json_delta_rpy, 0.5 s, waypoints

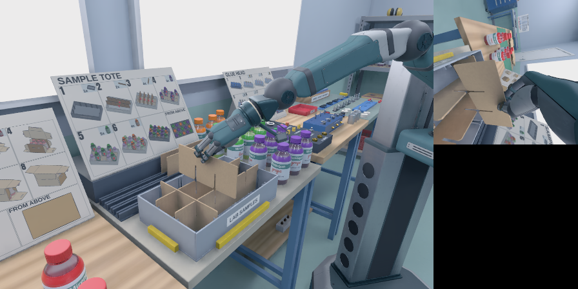R 87 -807 138, -41 -48 -78, 62 -77 15, 0, tips 15 41 124, 22 52 125, 5 54 125. Base. Camera 680 -906 412, -91 20 -37, 20 98 3

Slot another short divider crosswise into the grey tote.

{"arm": {"position": {"x": 0.6, "y": 0.4, "z": -11.8}, "thumb": {"thumb_x": 5.8, "thumb_y": 27.1, "thumb_z": -14.0}, "index": {"index_x": -3.0, "index_y": -19.9, "index_z": -10.9}, "middle": {"middle_x": 0.2, "middle_y": -11.9, "middle_z": -6.9}}}
